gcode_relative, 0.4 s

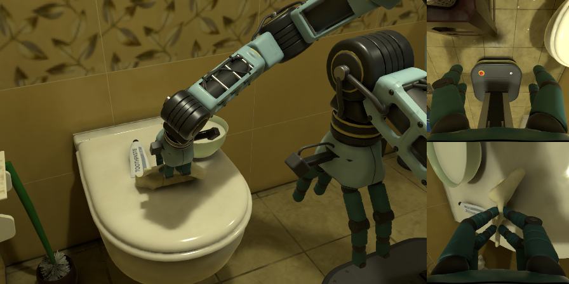R 450 -433 79, 0 -54 -84, 0 84 -54, 0, tips 18 -4 132, 19 11 132, -19 6 132, -19 -9 132. L 348 -12 232, 0 0 -100, 0 -100 0, 112, tips 19 66 131, 19 -66 131, -19 -66 131, -19 66 131. Camera 677 314 629, -34 -77 -54, -91 41 0

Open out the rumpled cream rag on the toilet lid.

T1 G91 G1 X0.3 Y41.0 Z-29.5 A-14.3 B-0.1 C0.2 S0.0
